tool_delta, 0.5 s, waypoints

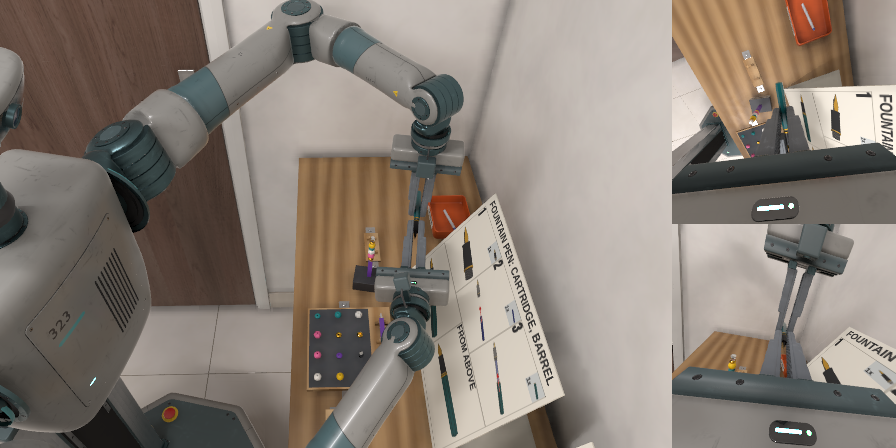R 164 751 678, 16 0 99, 98 -12 -15, 9. L 173 747 730, 1 100 0, 99 -1 -16, 11. Base. Camera 978, 1 74 68, 100 -1 0

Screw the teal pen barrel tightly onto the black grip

R499501501499500564491 L499499500501500501489 B500500499
